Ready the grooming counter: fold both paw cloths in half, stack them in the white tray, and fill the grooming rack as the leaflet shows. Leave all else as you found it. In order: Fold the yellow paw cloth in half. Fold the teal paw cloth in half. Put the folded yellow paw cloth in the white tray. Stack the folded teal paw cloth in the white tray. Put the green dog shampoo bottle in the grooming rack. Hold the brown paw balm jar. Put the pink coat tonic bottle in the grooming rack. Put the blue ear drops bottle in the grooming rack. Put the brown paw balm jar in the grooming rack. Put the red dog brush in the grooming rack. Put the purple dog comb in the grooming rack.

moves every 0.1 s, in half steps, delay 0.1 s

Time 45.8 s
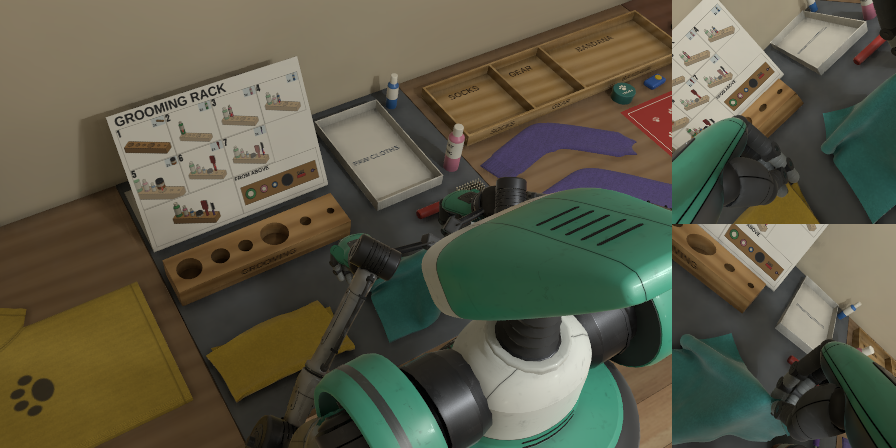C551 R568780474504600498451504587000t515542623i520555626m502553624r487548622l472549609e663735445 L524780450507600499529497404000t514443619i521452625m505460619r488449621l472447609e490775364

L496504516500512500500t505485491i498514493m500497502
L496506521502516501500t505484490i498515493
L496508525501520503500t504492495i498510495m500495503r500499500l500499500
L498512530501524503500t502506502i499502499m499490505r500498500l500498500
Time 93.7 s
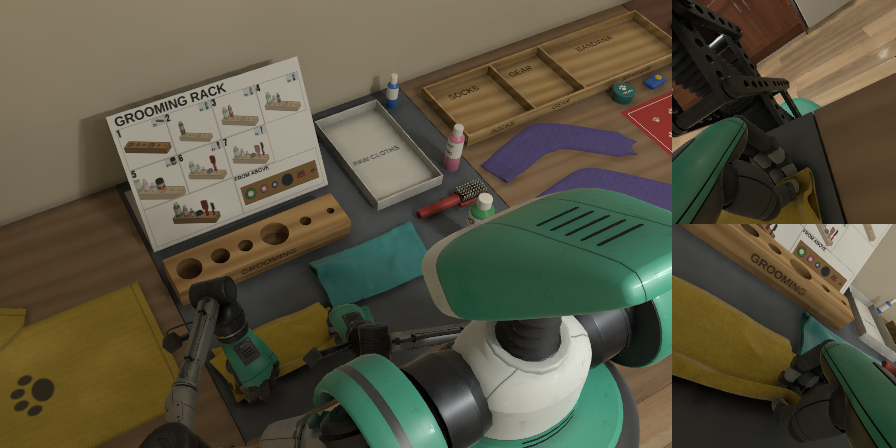C551 R514816436497600509471491595003t516545621i521562625m504563624r487558622l472560609e606778428 L472815410496600503432495573001t516462623i521446625m504446625r487449622l473447610e457751349

R499478502500500500500 L499478502l500501500
R499472502m500497500 L499472502e490482502
R498470504 L498472504m500504499r500501500
R497472505 L495470504e488478505
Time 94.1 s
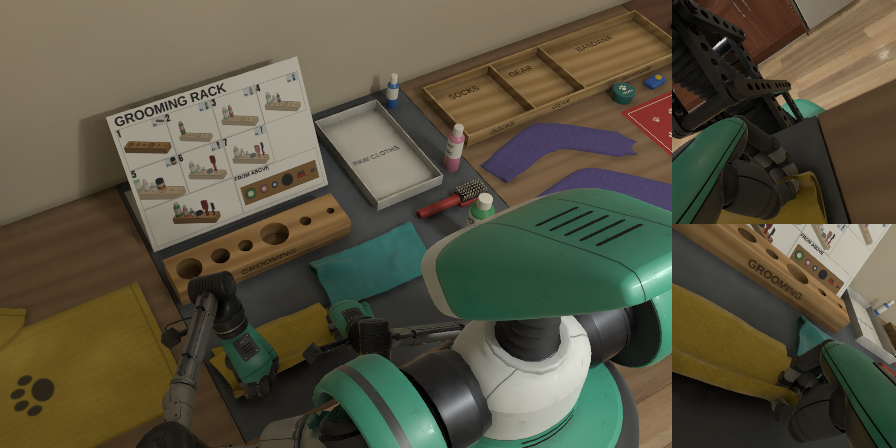C551 R514811436497600509471491595002t516544621i522562625m504562624r487558622l472560609e605778429 L472811411496600503432495573001t516461624i522445625m505445624r487449622l473448610e455748349

R497476505i499490497r500499500l500499500 L495476504
R495478504t500507497m500498499 L495478504i499509497l500501500e491480504
R496484503 L498486504
R498490504 L499490502e494484503
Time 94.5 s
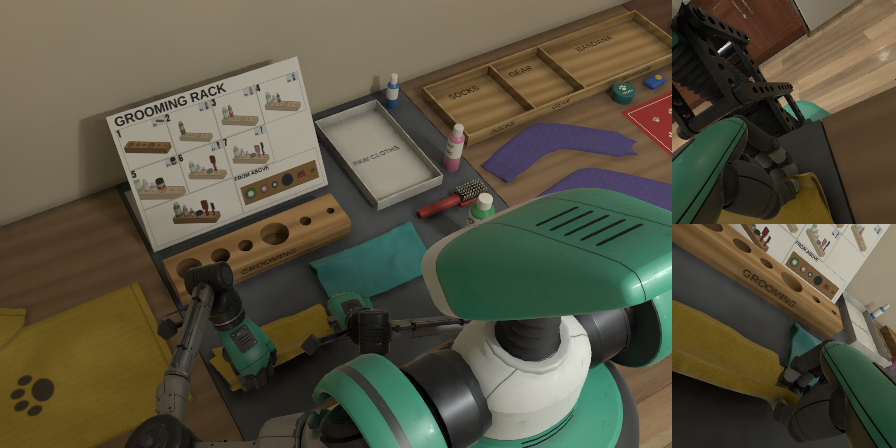C551 R513806437497600509471491595002t516544621i521561625m504561625r487557622l472559609e604777430 L471806412496600503432495573000t516461624i522445625m504446625r487450622l472448610e454745350

L500496500t501485494m500504498r500501499
hold
hold
R499492502 L499494502
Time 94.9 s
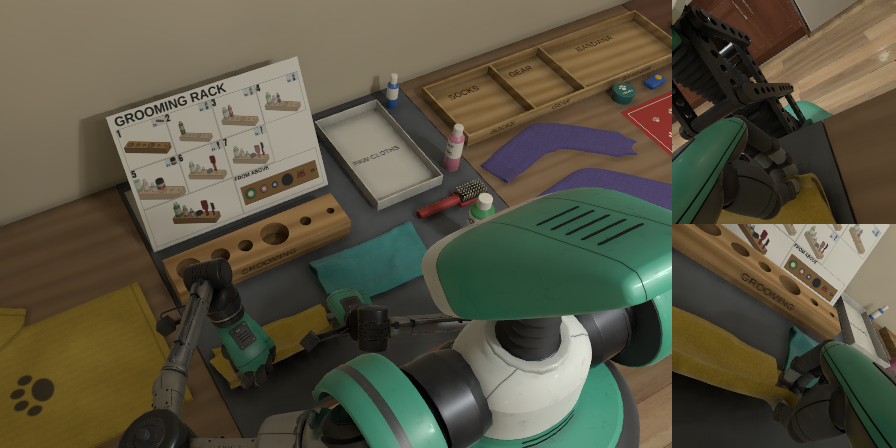C551 R513806438497600509471491595002t516544621i521561625m504561624r487557622l472559609e604777430 L471805412496600503432495573000t516461624i522446625m504446625r487450621l472449610e453743350

R497482505 L497484505500498500500
R495470509500498500500 L495472509500494500500
R493462514500496500500 L494464511500492500500e491480504
R490452519500494500500 L494454512500490500500e487470507
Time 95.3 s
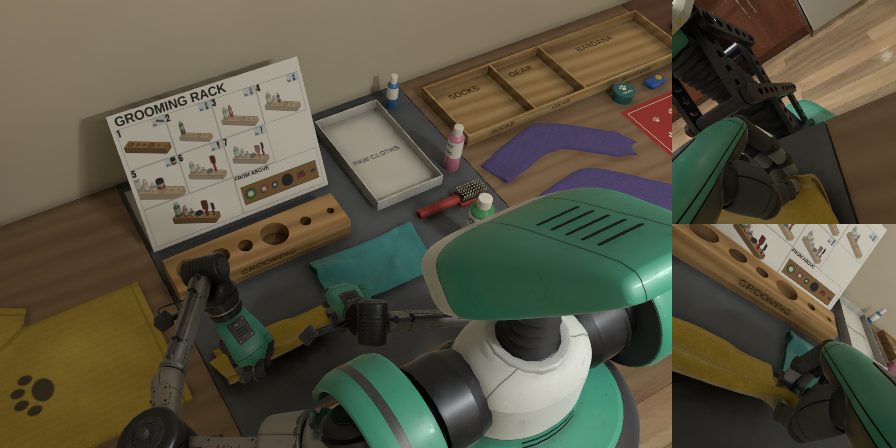C551 R512802439497600509470491595002t516544621i521561625m504561624r487557622l472559609e603776431 L470801413496600503430495571000t516461624i522446625m504446625r487450621l472449610e453743351

R489446526500492500500 L493446517500488500500
R488442532500492500500 L494440520500486500500e490472511
R486442536500492500500 L495442522500484500500e489466512
R486446540500488500500 L497446523500482500500
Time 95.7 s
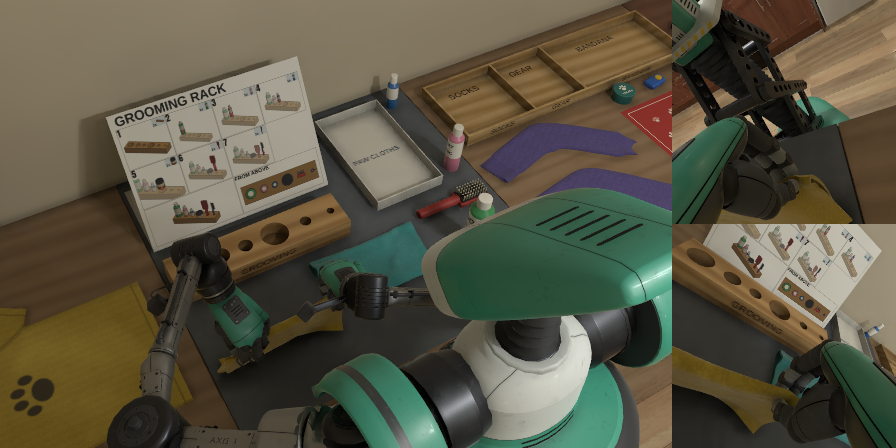C551 R509789445497600508464491593002t516544621i521561625m504561624r487557622l472559609e598773436 L469789417496600503423495564000t516461624i522446625m504446625r487450621l472449610e450735353

R487450543500484500500e496474534 L498452526500478500500
R490454549500482500500 L504456527500476500500
R492456554502480501500 L512458529500474500500
R495462556500480500500 L518462530500474500500
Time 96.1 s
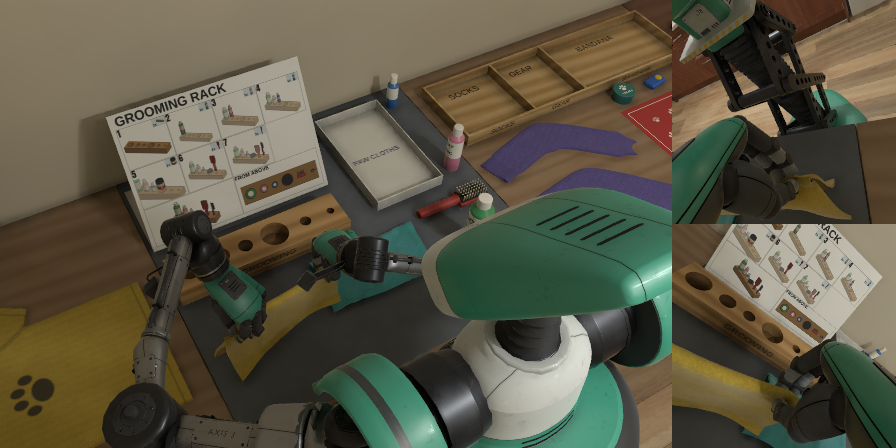C551 R507780455496600508453491588002t517544621i521561625m504561624r487557622l472559609e598768442 L470780423495600502414495551000t515461624i522446625m504446625r487450622l472449610e450732356

R497466557500480500500 L523464530500474500500
R497468557499480502500 L524468531500474500500
R499474558501480503500 L527474530500476500500
R500482556502480501500 L530482529501476498500
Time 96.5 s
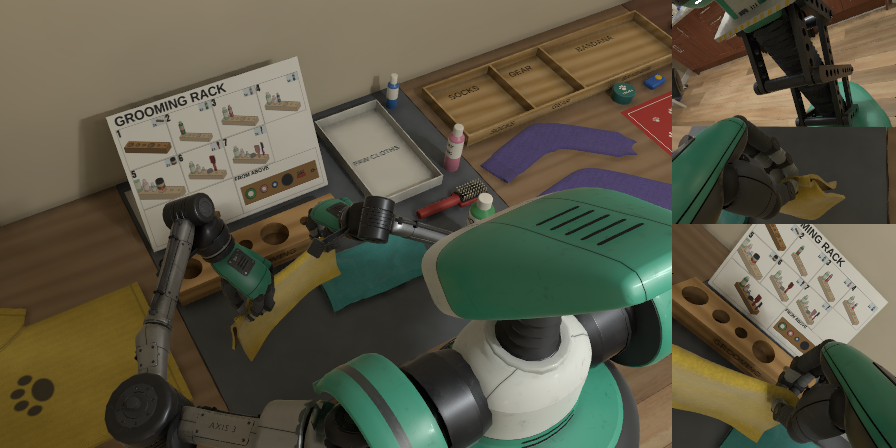C551 R506774465495600507442491581002t517544621i521561625m504561624r487557622l472559609e600765447 L474774428495600501407495536000t515461624i522446625m504446625r487450622l472449610e450732358

R502488553502480501500 L530488529503476499500
R503490551502478501500 L530492529503474499500
R505494550503478499500 L533494528504476500500
R505494550503478499500 L537496528507476499500e501498503
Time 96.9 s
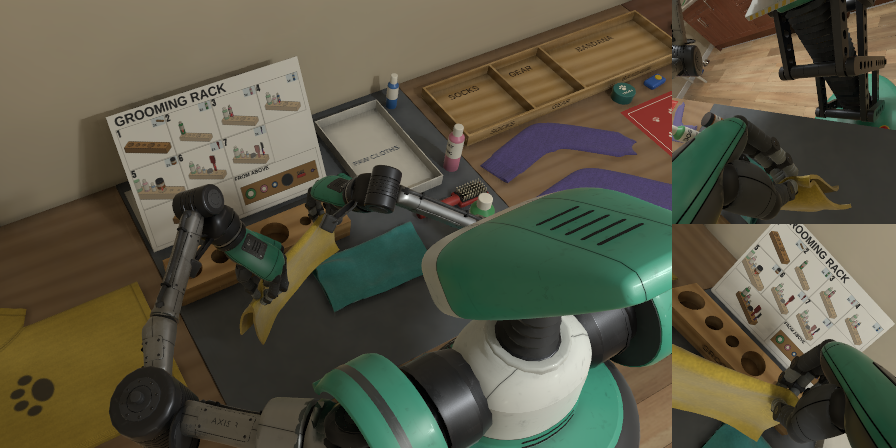C551 R506772476494600507431490572002t517544621i521561625m504561624r487557622l472559609e603761451 L480771434495600501402495519000t514461623i522446625m504446625r487450622l472449610e451732361

R505494550503480499500 L539496529507476499500
R507494551504480500500 L540494532505474498500
R508496549505478498500 L542494531505476498500e508516511
R510496550503478499500 L546496533505476498500
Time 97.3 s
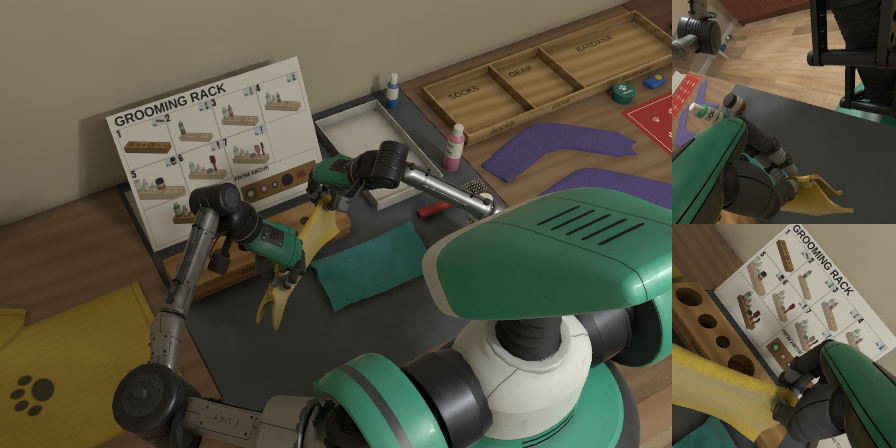C551 R507771488494599509419490558002t517544621i521561625m504560624r487557622l472559609e607757455 L489770442495600504400495500000t514461623i522446625m504446625r487450622l472449610e452733363

R510496550503478499500 L548498534505476498500
R513496549503480499500 L549498537507474499500
R514496546504480500500 L550498538507474499500
R517496545504478500500 L553498537505476498500
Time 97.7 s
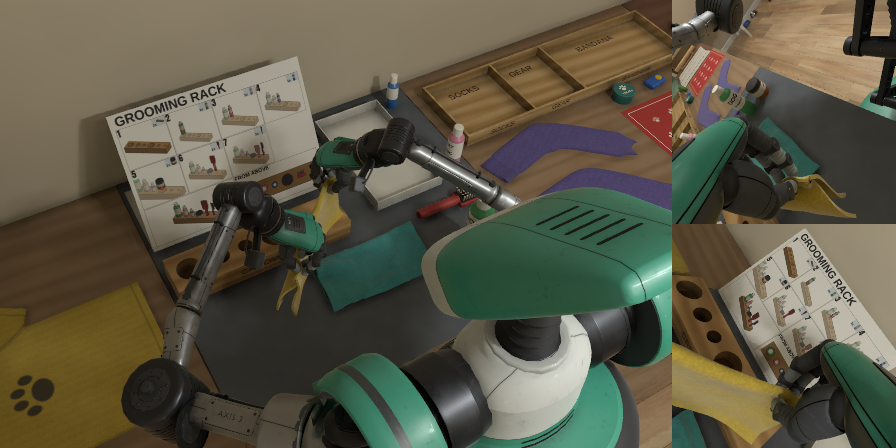C551 R509770498494599510412489546002t517544621i521561625m504560624r487557622l472559609e609754458 L498770450495600507402496482000t514461623i522446625m504445625r487450622l472449610e454735367

R519496546503478499500 L557498539505476498500
R519498546503478499500 L558498540507476499500
R521500547503478499500 L560498540507476499500
R521498542503480499500 L559498538507476499500e516498531
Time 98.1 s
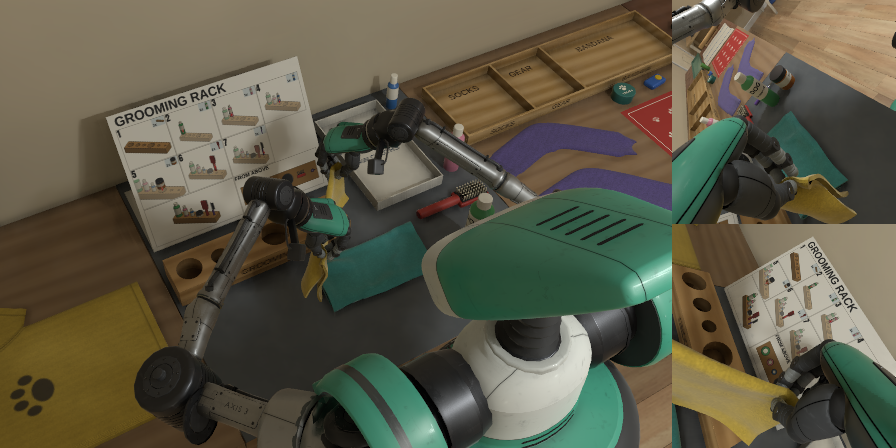C551 R513770507493599511405489531002t518544621i521561625m504560624r487557622l472559609e611750460 L510770458494599510406498466000t513461623i522446625m504445625r487450622l472449610e457737372

R521498538503482499500 L557498537504476500500
R517498532503484499500 L549500532504480500500
R516498526503486499500 L539500525504486500500
R511500517503490499500 L527500517504490500500
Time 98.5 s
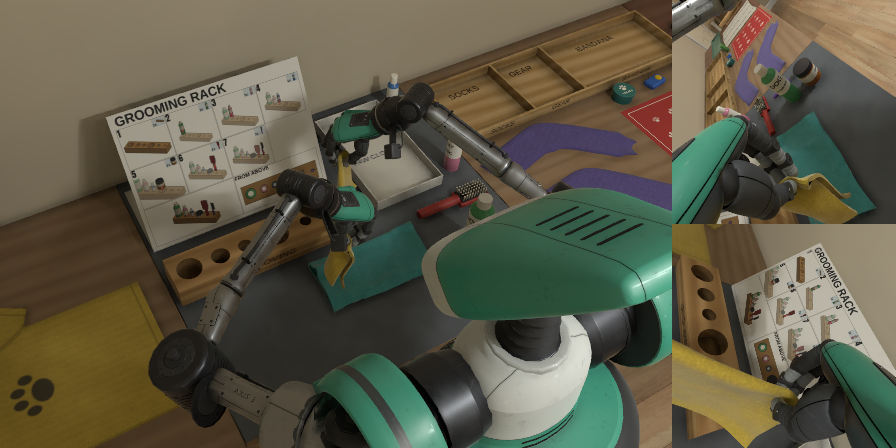C551 R516770514492599512402490519002t518544621i521561625m504560624r487557622l472559609e611748462 L519770465493599511412499453000t513461623i522447625m504445625r487450622l472449610e461737379

R509500509 L519498510503492499500
R504498505 L511500506
hold
R500500500500498500500
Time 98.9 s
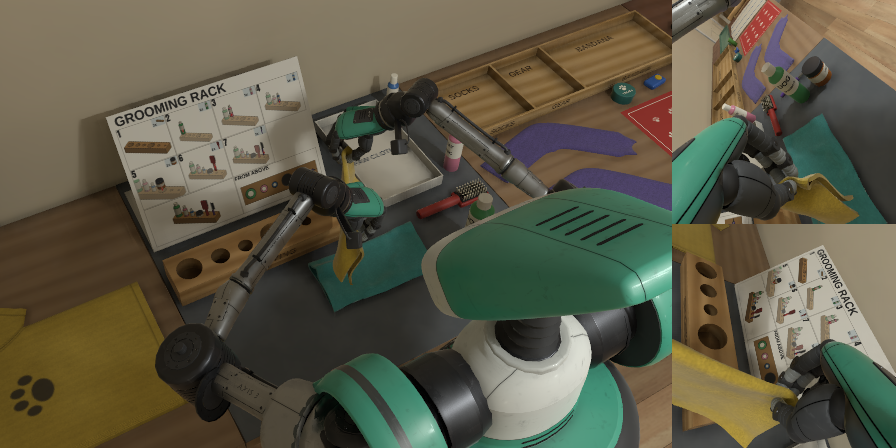C551 R517770516492599513402490517002t518544621i521561625m504560624r487557622l472559609e611747462 L522770467493599512414500450000t513461623i522447625m504445625r487450622l472449610e462737380

hold
hold
hold
L501498498
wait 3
R500498500
hold
L500498500
R500498500e503504508 Le496506503
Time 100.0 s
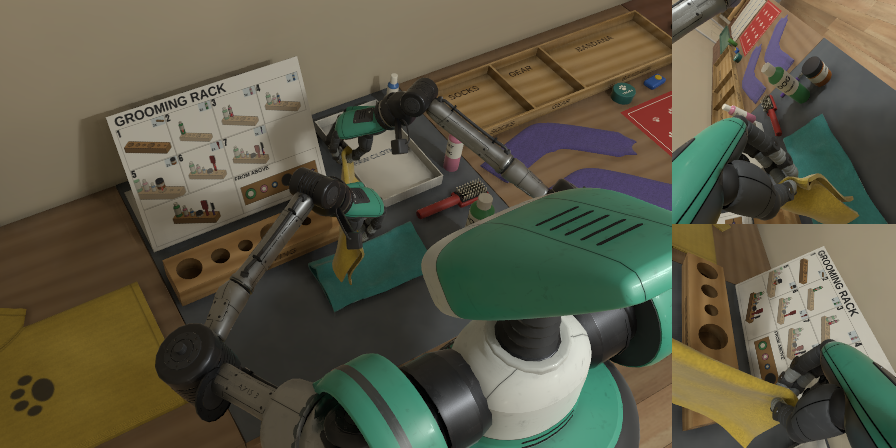C551 R517770516492599513402490516002t518544621i521561625m504560624r487557622l472559609e611747462 L522770467493599512413500450000t513461623i522447625m504445625r487450622l472449610e462737380

Re503512511 Le495514506
R502498501e501520512 Le494520508
R500494500e498522512 L500494500e493518510
Re497524514 Le492522511
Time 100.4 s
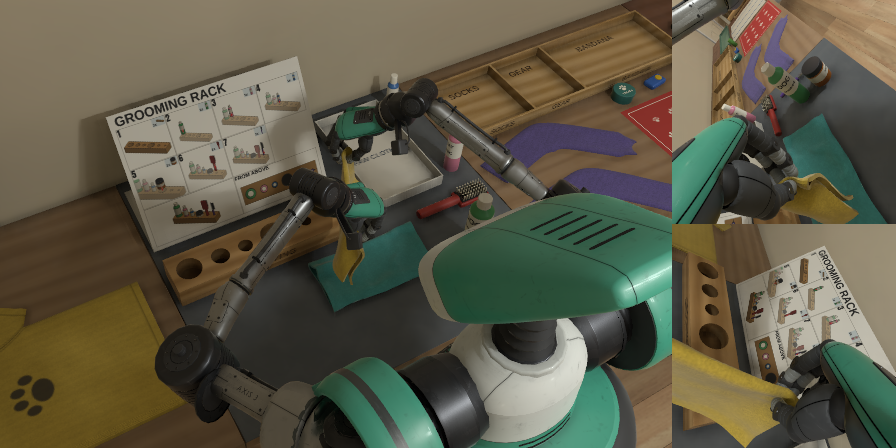C551 R517769516492599513402490516002t518544621i521561625m504560624r487557622l472559609e611751464 L522770467493599512413500450000t513461623i522447625m504445625r487450622l472449610e461740382

Re497528514 Le493526514
Re496530516 Le493528514
Re493530517 Le492528516
Re493532519 Le491530518
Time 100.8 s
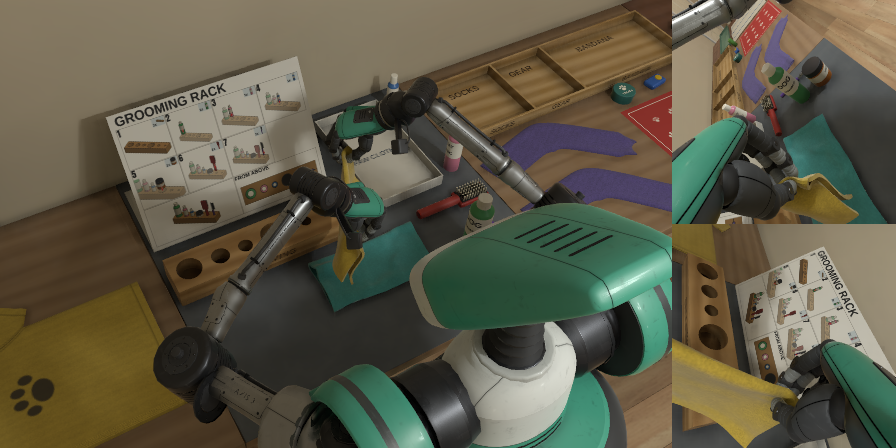C551 R517769516492599513402490516002t518544621i521561625m504560624r487557622l472559609e610757467 L522770467493599512413500450000t513461623i522447625m504445625r487450622l472449610e459746384

Re493532519 L500496500e493530519
Re493532519 Le493530519
Re492530520 Le493528519
Re490530519 Le492528520
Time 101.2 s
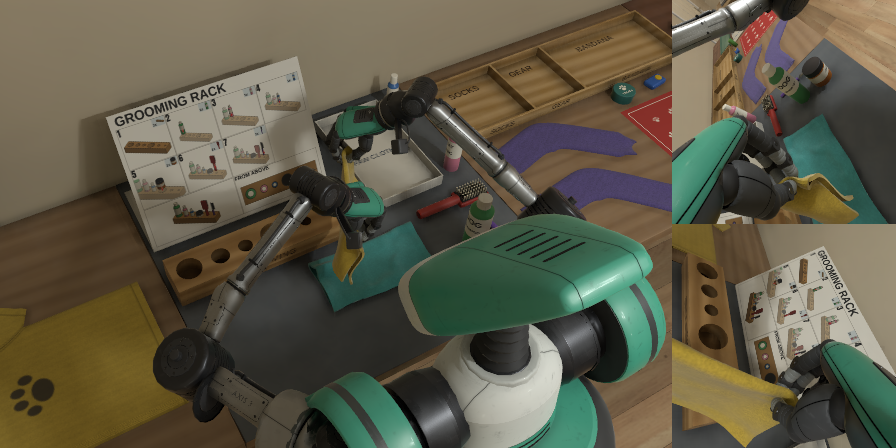C551 R517769516492599513402490516002t518544621i521561625m504560624r487557622l472559609e609763471 L522770467493599512413500450000t513461623i522447625m504445625r487450622l472449610e458752388

Re489530521 Le493528521
R500498500e487530520 Le493530521
R500500500e488528519 L500500500e494526520
Re490522515 Le495522518
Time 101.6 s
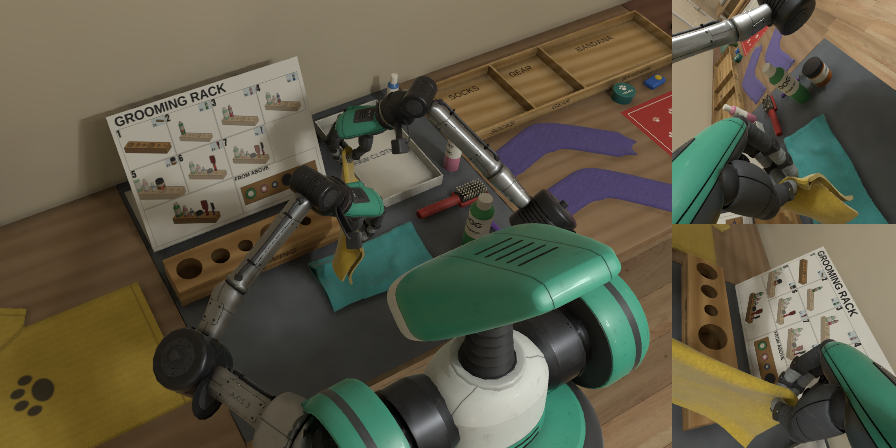C551 R517769516492599513402490516002t518544621i521561625m504560624r487557622l472559609e607770475 L522770467493599512413500450000t513461623i522447625m504445625r487450622l472449610e456758392

R500500500e494516512 L501500498e497516514
hold
Re495510504 Le499510506
L500500500
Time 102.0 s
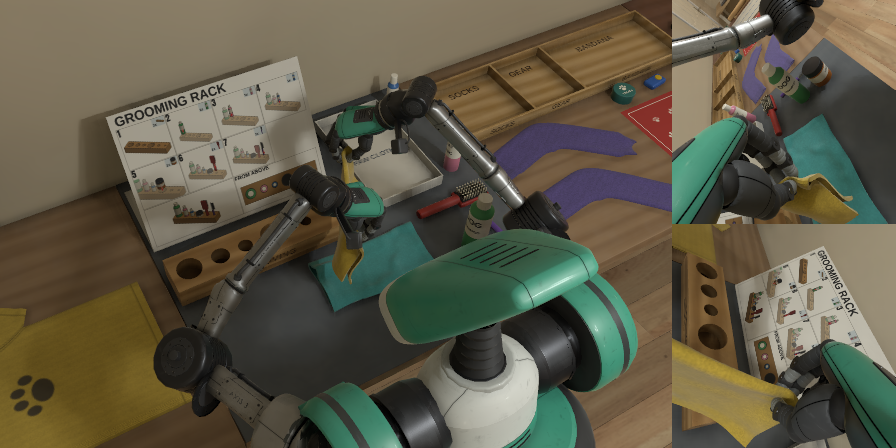C551 R517769516492599513402490516002t518544621i521561625m504560624r487557622l472559609e606772477 L522770467493599512413500450000t513461623i522447625m504445625r487450622l472449610e456760394

hold
hold
hold
hold
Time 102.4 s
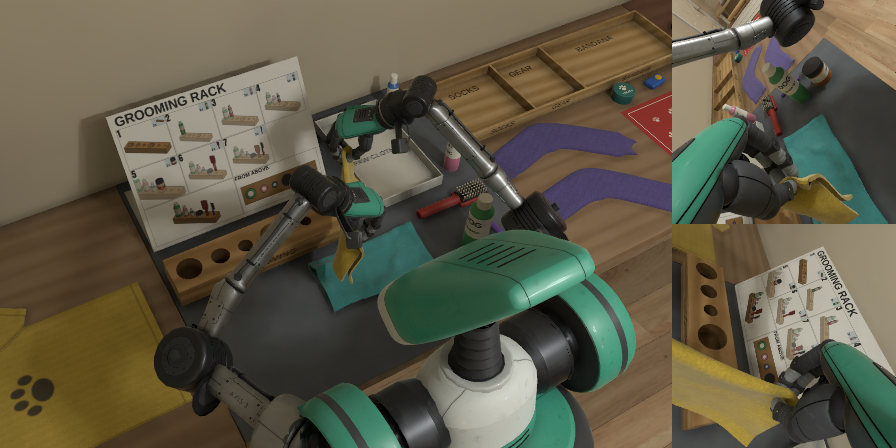C551 R517769516492599513402490516002t518544621i521561625m504560624r487557622l472559609e605773477 L522770467493599512413500450000t513461623i522447625m504445625r487450622l472449610e456761395

hold
hold
hold
hold
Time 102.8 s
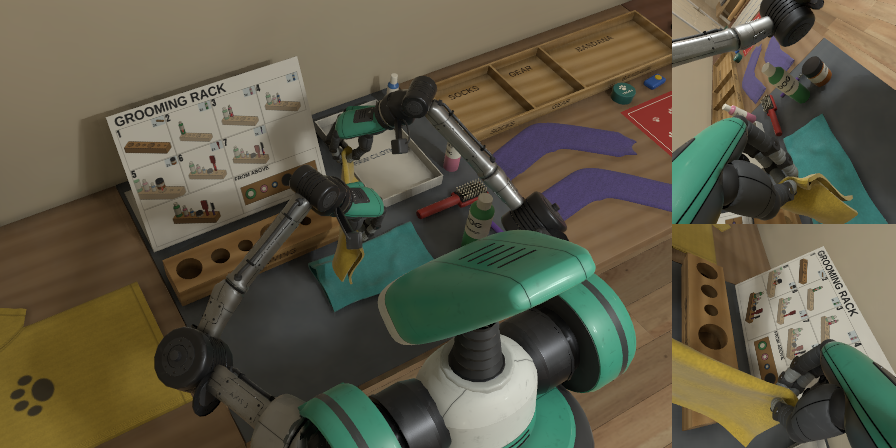C551 R517770516492599513402490516002t518544621i521561625m504560624r487557622l472559609e605773477 L522770467493599512413500450000t513461623i522447625m504445625r487450622l472449610e456761395

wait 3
Re507494504
Re520480508
Re533466510
Re536456510
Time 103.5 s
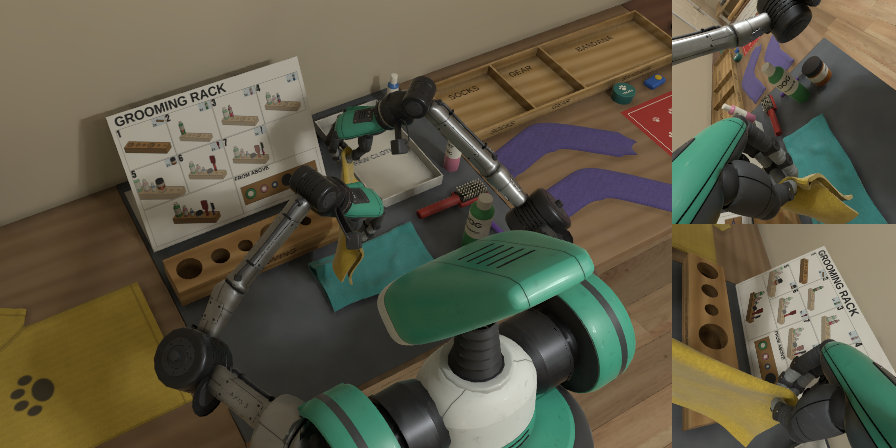C551 R517770516492599513402490516002t518544621i521561625m504560624r487557622l472559609e609769478 L522770467493599512413500450000t513461623i522447625m504445625r487450622l472449610e456761395

Re535454507
Re531456505
hold
Re511486501
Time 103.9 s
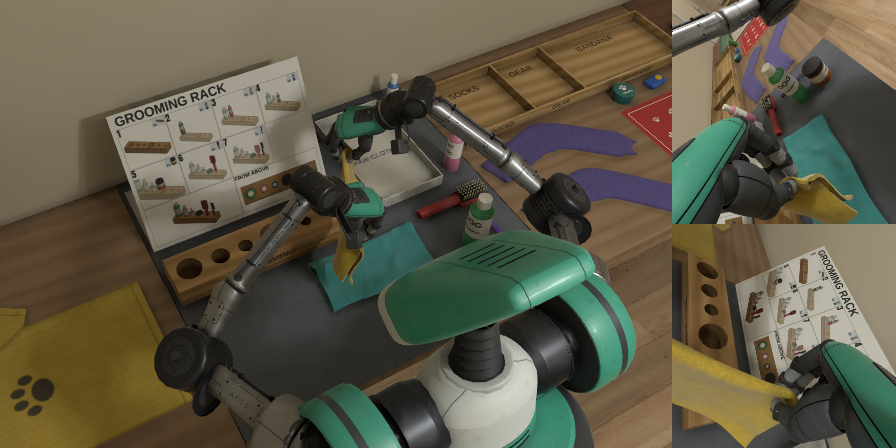C551 R517770516492599513402490516002t518544621i521561625m504560624r487557622l472559609e615761480 L522770467493599512413500450000t513461623i522447625m504445625r487450622l472449610e456761395

hold
hold
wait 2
B500498501
B502490506
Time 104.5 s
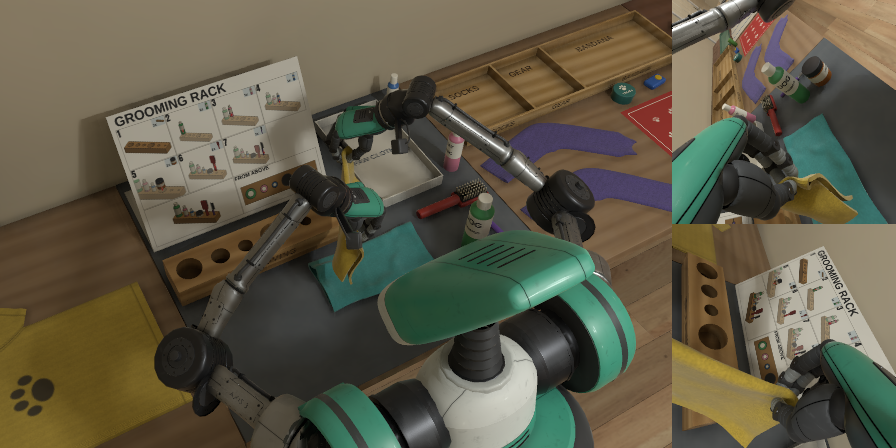C551 R517770516492599513402490516002t518544621i521561625m504560624r487557622l472559609e615760480 L522770467493599512413500450000t513461623i522447625m504445625r487450622l472449610e456761395

B504479512
B507466519
B509455524
B511446530
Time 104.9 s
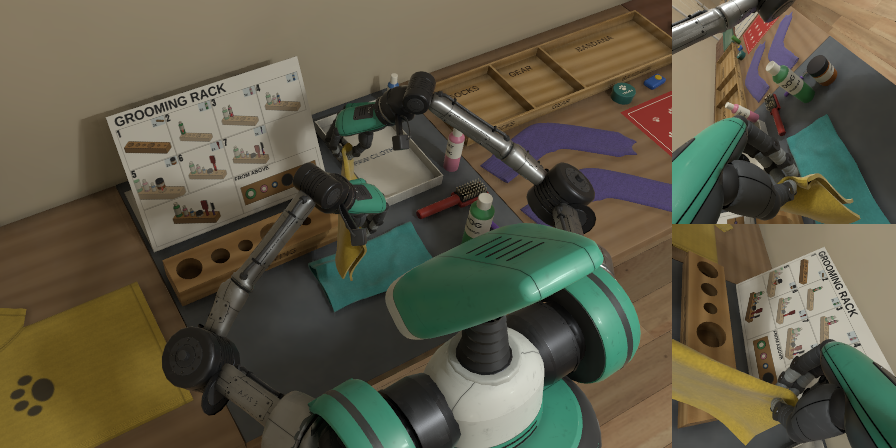C551 R518769519492599513401490513002t518544621i521561625m504560624r487557622l472559609e617760486 L524770470493599512415500447000t513461623i522447625m504445625r487450622l472449610e461761397

B512439533
B513435536
B514432538
B515432538
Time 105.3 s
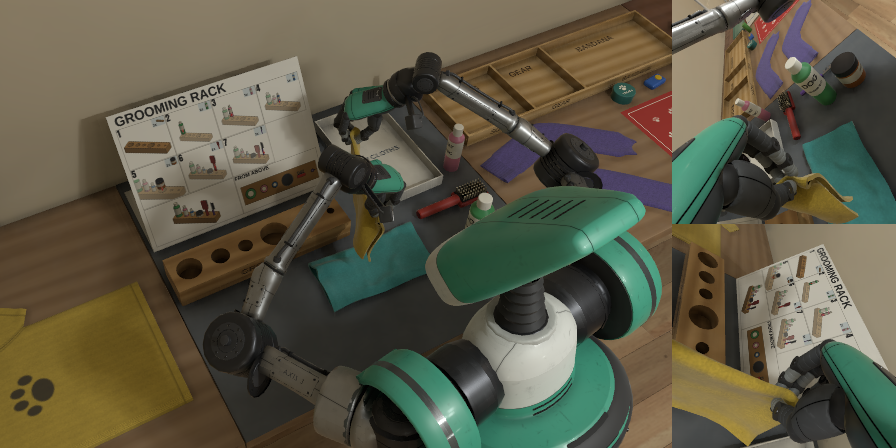C551 R522769533490599512401490503002t518544621i521561625m504560624r487557622l472559609e625760513 L534770485491599511421500439000t513461623i522447625m504445625r487450622l472449610e480761406

B514434536
B512440533
B510448529
B509457524
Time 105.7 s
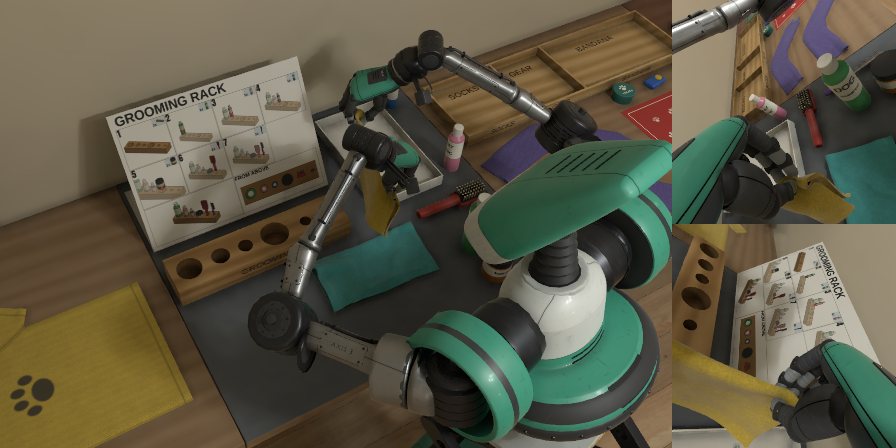C551 R525770546489599510401490493002t518544621i521561625m504560624r487557622l472559609e628760536 L541770500490599510427500431000t513461623i522447625m504445625r487450622l472449610e494761415

B506468518
B504480511
hold
hold
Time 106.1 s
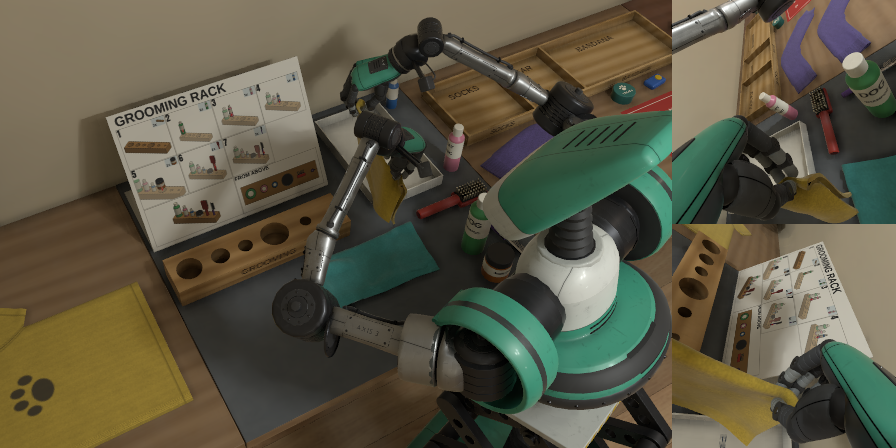C551 R525770552488599510401489488002t518544621i521561625m504560624r487557622l472559609e629760544 L544770506489599509431499428000t513461623i522447625m504445625r487450622l472449610e499761419

hold
hold
hold
hold
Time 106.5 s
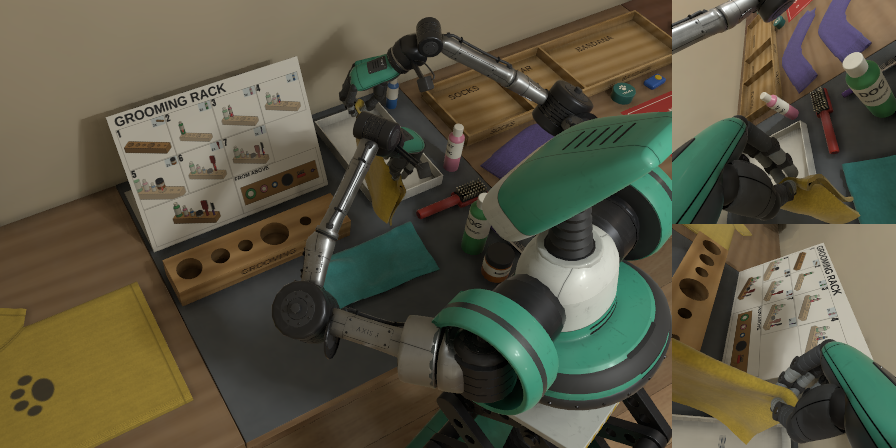C551 R525770551489599510401490488002t518544621i521561625m504560624r487557622l472559609e629760544 L543770506490599510431500428000t513461623i522447625m504445625r487450622l472449610e499761418

hold
hold
hold
hold
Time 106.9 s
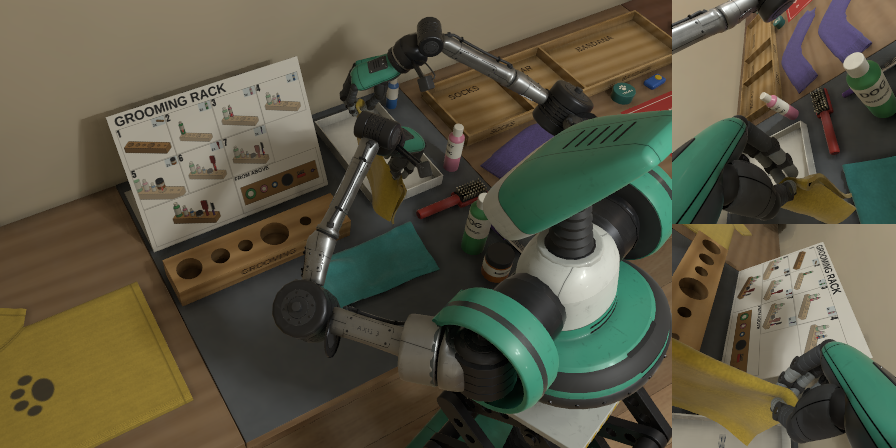C551 R525770552488599510401490488002t518544621i521561625m504560624r487557622l472559609e629760544 L543770506490599510431500428000t513461623i522447625m504445625r487450622l472449610e499761418

hold
hold
hold
hold
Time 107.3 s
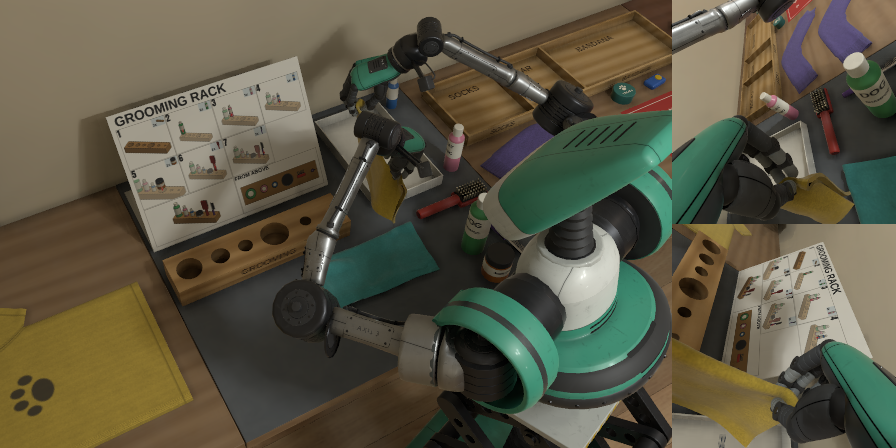C551 R525770552488599510401490488002t518544621i521561625m504560624r487557622l472559609e629760544 L543770506490599510431500428000t513461623i522447625m504445625r487450622l472449610e499761418

hold
hold
hold
hold
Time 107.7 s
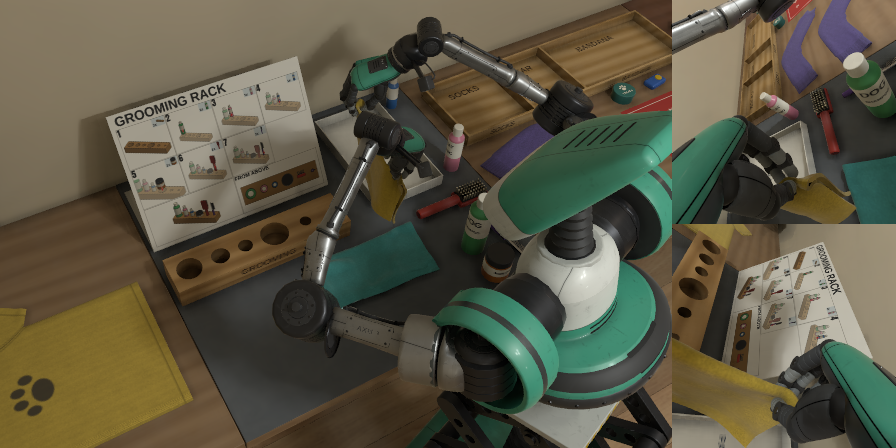C551 R525770552488599510401490488002t518544621i521561625m504560624r487557622l472559609e629760544 L543770506490599510431500428000t513461623i522447625m504445625r487450622l472449610e499761418

hold
hold
hold
R497500503 L499498504
R493500507500498503500 L496498507
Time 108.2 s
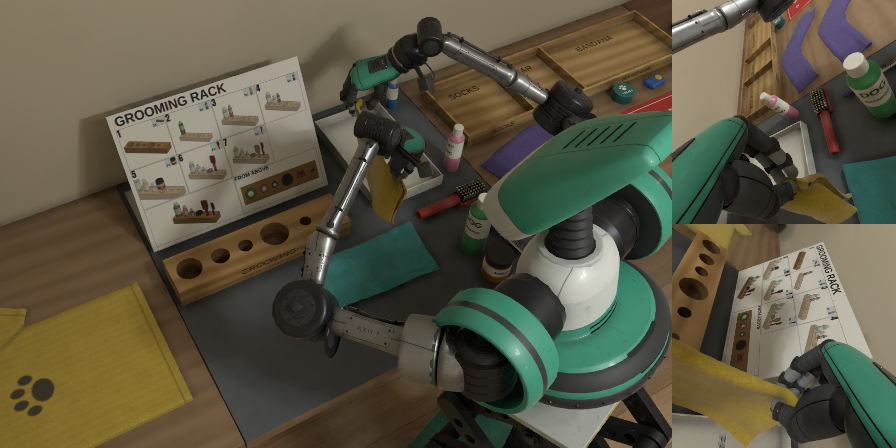C551 R525770552489599510401490488002t518544621i521561625m504560624r487557622l472559609e629760544 L543770506490599510431500428000t513461623i522447625m504445625r487450622l472449610e499761419

R489500512500496506500 L493498513503498500500
R486500517500494508500 L492500517
R482502522500492511500 L488500524503498500500
R478502526500492514500 L485500527504496498500
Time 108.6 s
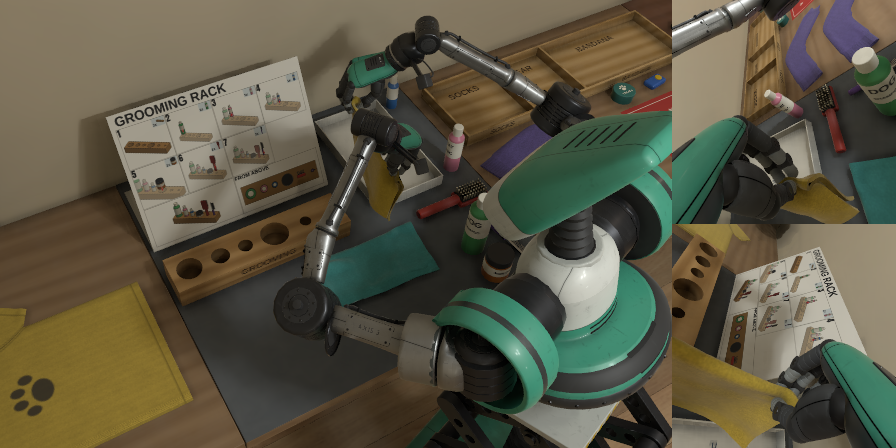C551 R522770555483598509402484485001t518544621i521561625m504560624r487557622l472559609e628761543 L541770510490599511431501427000t513461623i522447625m504445625r487450622l472449610e500761420

R477502527499490516500 L484502532504496498500
R477504530500490517500 L484504532506496500500
R477506530502490516500 L482504533
R478504529502490516500 L484504532506496500500
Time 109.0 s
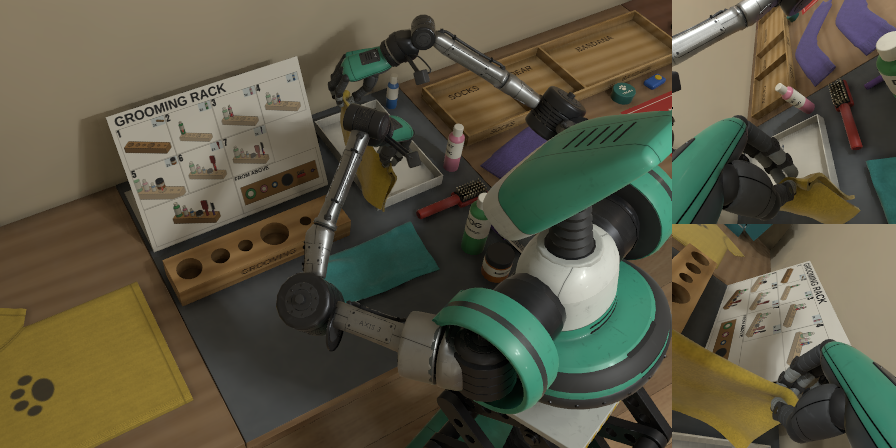C551 R516771561472596508406474478001t518544621i521561625m504560624r487557622l472559609e625764542 L537771516490599514433503426000t513461623i522447625m504445625r487450622l472449610e501761423

R480504530500490514500t499507498 L484504532
R480506530499490516500 L484506532506496500500
R478510532500492514500 L482508533
R478514534500494514500m500498500l500499500 L481512534503498500500
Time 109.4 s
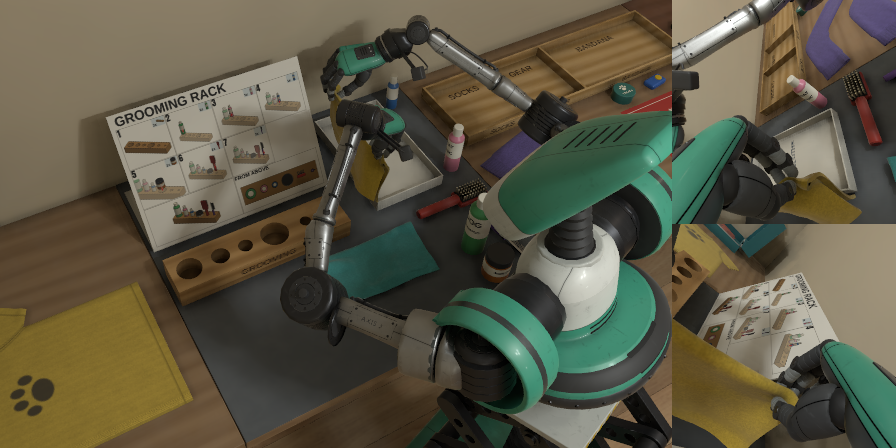C551 R512772566463593505410466472001t518545621i521562625m504560624r487557622l472559609e622765541 L534772522490598516435506424000t513461623i522447625m504445625r487450622l472449610e502761425

R478518534502496513500r500499500 L481518534
R481524532500496511500t499507497i499489497 L482524533
R484524526502496510500m500498499 L485524527
R486522520500498508500 L488520522
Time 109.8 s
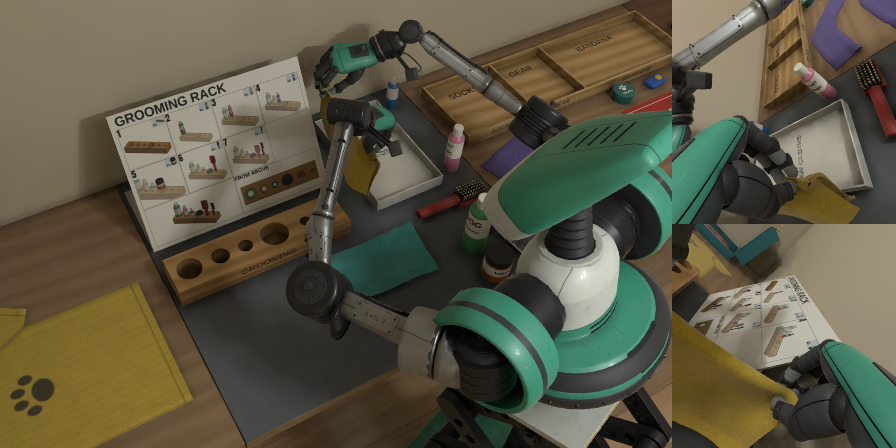C551 R507776573455589504414458469001t518545621i521562626m504560625r487556622l472558609e617767539 L530776529490598516435506424000t513461623i522447625m504445625r487450622l472449610e504762429

R489514514i500488496 L492516514
R495510511500500503500 L495510509
R497504506 L497504503
Rt499508497
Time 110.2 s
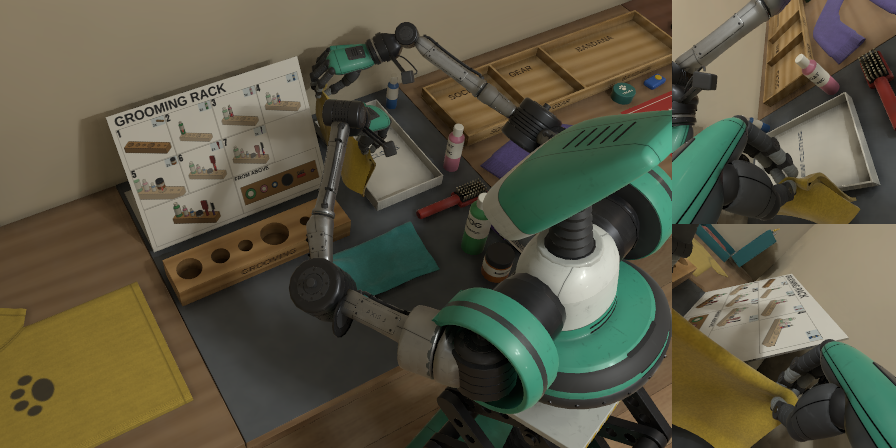C551 R505779576452588503416455468001t518545621i521561626m504559624r487556622l472558609e613767538 L528779532490598517435506424000t513461623i522447625m504445625r487450622l472449610e506763430

L500500500
hold
hold
hold
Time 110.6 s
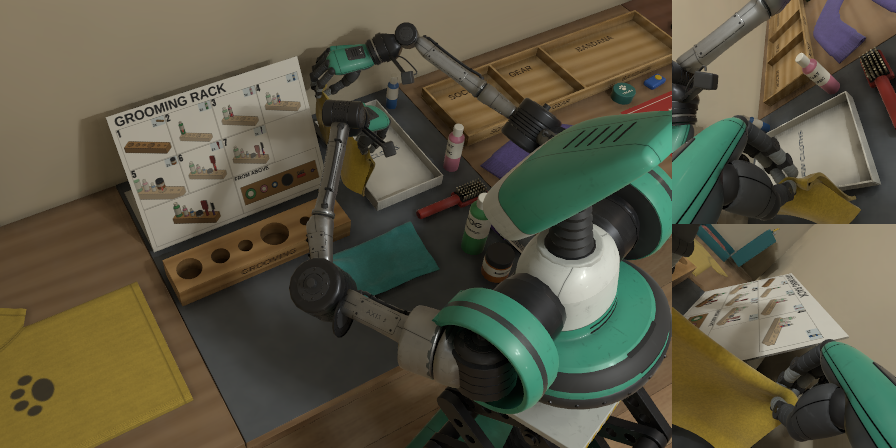C551 R505779576452588503416455468001t518545621i521561626m504560624r487556622l472558609e613767538 L528779532490598517435506424000t513461623i522447625m504445625r487450622l472449610e506763430

R501498499500498500500 L501498499
hold
L501498499
R501498501
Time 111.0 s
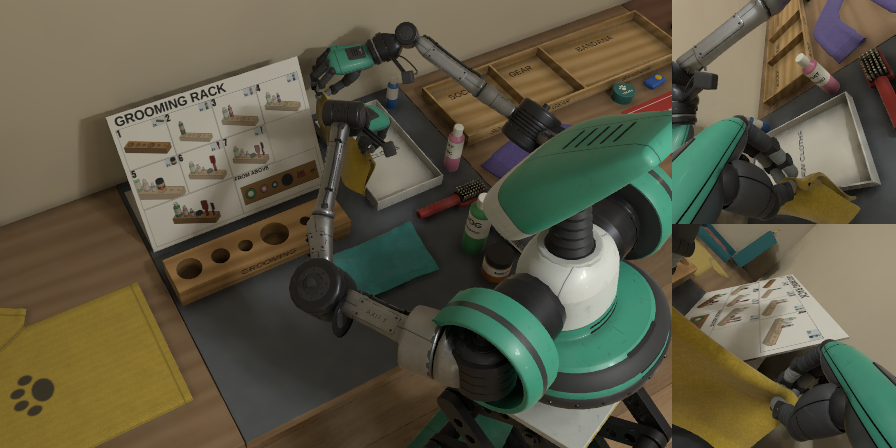C551 R505779576452588503416455468001t518545621i521561626m504560624r487556622l472558609e613767538 L529779532490598517435506424000t513461623i522447625m504445625r487450622l472449610e506763430

hold
R500498500
hold
hold
hold
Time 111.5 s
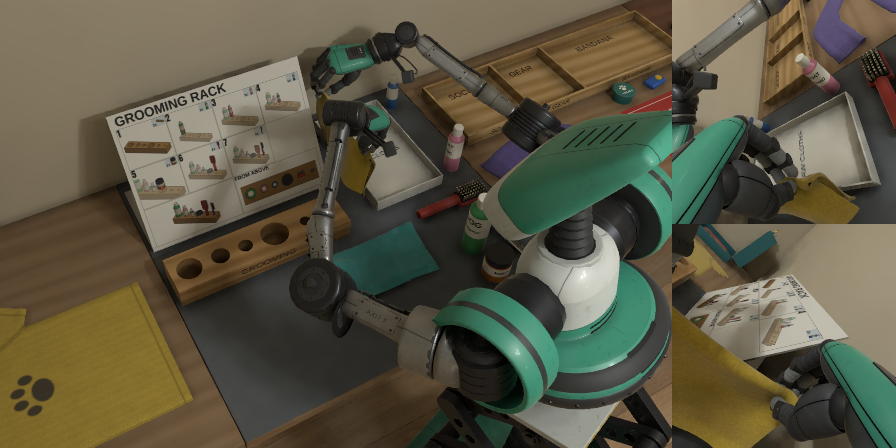C551 R505779576452588503416455468001t518545621i521561626m504560624r487556622l472558609e613767538 L529779532490598517435506424000t513461623i522447625m504445625r487450622l472449610e506763430

hold
hold
R500502500 L500502500
R501508499 L501506499
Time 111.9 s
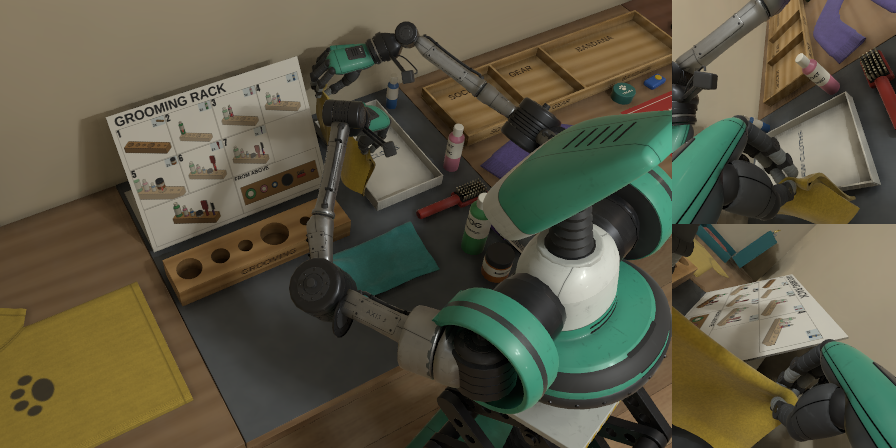C551 R505779576452588503416455468001t518545621i521561626m504560624r487556622l472558609e613767538 L529779532490598517435506424000t513461623i522447625m504445625r487450622l472449610e506763430

R501514499 L503512500
R501518501 L504516501500498500500
R503524503 L506522503
R506530503500502500500 L507528504
